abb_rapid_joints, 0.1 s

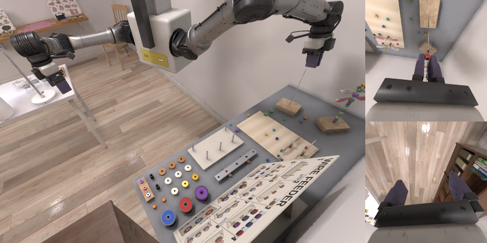R joints 95 21 -72 84 -88 110 -116, 559 -81 1087, 0 0 -100, 0 100 0, 94. L joints 153 46 54 100 66 68 94, -120 722 1063, 6 19 -98, -95 33 0, 12. Torso joints 330. Base. Camera 693 727 1450, -50 -48 -72, -61 79 -10
T_ROB_R: MoveAbsJ [94.5,21.2,-71.6,84.2,-87.7,110.3,-115.9], vmax, fine, tool0;
T_ROB_R: g_MoveTo 94.0;
T_ROB_L: MoveAbsJ [152.6,46.5,54.3,99.5,65.6,68.0,94.0], vmax, fine, tool0;
T_ROB_L: g_MoveTo 11.7;
Set_torso [330.1];
Set_base [0.0,0.0,0.0];

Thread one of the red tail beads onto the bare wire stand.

T_ROB_L: MoveAbsJ [152.5,46.6,54.6,99.6,65.7,67.8,93.9], vmax, fine, tool0;
T_ROB_L: g_MoveTo 9.3;
Set_base [-0.1,0.0,0.0];
